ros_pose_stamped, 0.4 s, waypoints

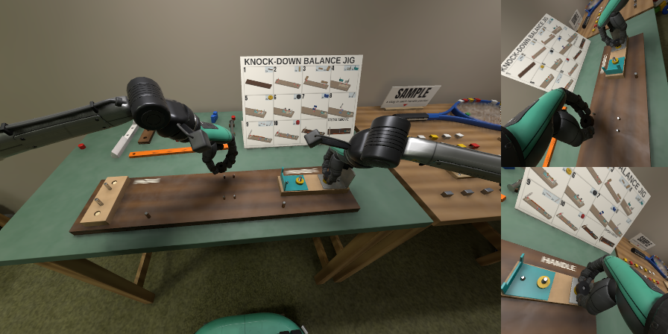R 451 -253 70, 1 0 -100, 95 -32 0, 21, tips 12 28 124, 24 61 125, 6 65 125, -10 43 56, -22 42 51. L 471 34 107, 0 1 -100, -64 77 1, 23, tips 16 -27 125, 24 -64 125, 7 -66 126, -10 -41 61, -21 -40 56. Base. Head -5 38. Camera 145 -7 434, 69 -7 -72, -9 -100 1
right_pose: {position: {x: 0.4506, y: -0.2527, z: 0.0699}, orientation: {x: 0.813, y: 0.582, z: 0.003, w: 0.000}}
right_gripper: {position: 0.0207}
right_thumb: {thumb_x: 0.0121, thumb_y: 0.0276, thumb_z: 0.1237}
right_index: {index_x: 0.0238, index_y: 0.0614, index_z: 0.1246}
right_middle: {middle_x: 0.0059, middle_y: 0.0651, middle_z: 0.1247}
right_ring: {ring_x: -0.0099, ring_y: 0.0433, ring_z: 0.0557}
right_little: {little_x: -0.0219, little_y: 0.0418, little_z: 0.0510}
left_pose: {position: {x: 0.4713, y: 0.0340, z: 0.1075}, orientation: {x: 0.342, y: -0.940, z: -0.003, w: 0.001}}
left_gripper: {position: 0.0232}
left_thumb: {thumb_x: 0.0156, thumb_y: -0.0270, thumb_z: 0.1245}
left_index: {index_x: 0.0240, index_y: -0.0642, index_z: 0.1255}
left_middle: {middle_x: 0.0067, middle_y: -0.0663, middle_z: 0.1258}
left_ring: {ring_x: -0.0099, ring_y: -0.0414, ring_z: 0.0614}
left_little: {little_x: -0.0214, little_y: -0.0396, little_z: 0.0557}
base: {forward: 0.0000, left: 0.0000, turn_left: 0.000}
head: {pan: -0.088, tilt: 0.662}

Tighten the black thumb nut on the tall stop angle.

right_pose: {position: {x: 0.4507, y: -0.2537, z: 0.0696}, orientation: {x: 0.828, y: 0.561, z: 0.003, w: 0.000}}
right_gripper: {position: 0.0055}
right_thumb: {thumb_x: 0.0265, thumb_y: 0.0536, thumb_z: 0.1146}
right_index: {index_x: 0.0211, index_y: 0.0512, index_z: 0.1211}
right_middle: {middle_x: 0.0059, middle_y: 0.0533, middle_z: 0.1207}
right_ring: {ring_x: -0.0101, ring_y: 0.0435, ring_z: 0.0555}
right_little: {little_x: -0.0213, little_y: 0.0412, little_z: 0.0515}
left_pose: {position: {x: 0.4714, y: 0.0338, z: 0.1074}, orientation: {x: 0.342, y: -0.940, z: -0.003, w: 0.001}}
left_gripper: {position: 0.0080}
left_thumb: {thumb_x: 0.0156, thumb_y: -0.0312, thumb_z: 0.1236}
left_index: {index_x: 0.0237, index_y: -0.0630, index_z: 0.1252}
left_middle: {middle_x: 0.0066, middle_y: -0.0634, middle_z: 0.1248}
left_ring: {ring_x: -0.0100, ring_y: -0.0415, ring_z: 0.0608}
left_little: {little_x: -0.0212, little_y: -0.0395, little_z: 0.0558}
